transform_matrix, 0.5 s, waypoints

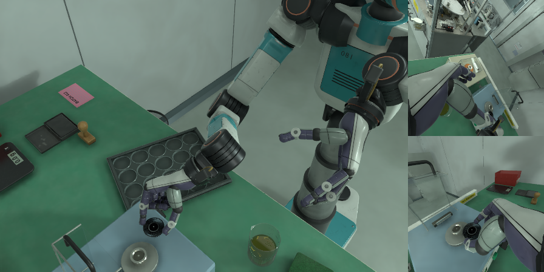R 638 -140 171, 65 25 -72, 37 -93 2, 23, tips 17 15 122, 15 71 123, 7 33 76, -8 30 69, -17 31 62. L 467 72 383, 72 -62 -32, -46 -77 44, 93, tips 15 10 122, 21 -103 119, 4 -105 123, -13 -106 119, -28 -101 98. Camera 848 218 866, -50 -47 -73, -68 73 -1
right matrix: 0.664 0.373 0.648 0.638 0.281 -0.928 0.246 -0.140 0.693 0.019 -0.721 0.171; gripper: 0.023; thumb: 0.017 0.015 0.122; index: 0.015 0.071 0.123; middle: 0.007 0.033 0.076; ring: -0.008 0.030 0.069; little: -0.017 0.031 0.062
left matrix: 0.518 -0.463 0.719 0.467 0.166 -0.770 -0.616 0.072 0.839 0.438 -0.323 0.383; gripper: 0.093; thumb: 0.015 0.010 0.122; index: 0.021 -0.103 0.119; middle: 0.004 -0.105 0.123; ring: -0.013 -0.106 0.119; little: -0.028 -0.101 0.098

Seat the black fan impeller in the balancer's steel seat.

right matrix: 0.663 0.375 0.648 0.687 0.282 -0.927 0.247 -0.129 0.693 0.019 -0.720 0.166; gripper: 0.007; thumb: 0.017 0.023 0.121; index: 0.016 0.060 0.122; middle: 0.007 0.033 0.074; ring: -0.008 0.029 0.066; little: -0.017 0.031 0.060
left matrix: 0.518 -0.463 0.719 0.466 0.166 -0.771 -0.615 0.073 0.839 0.438 -0.323 0.383
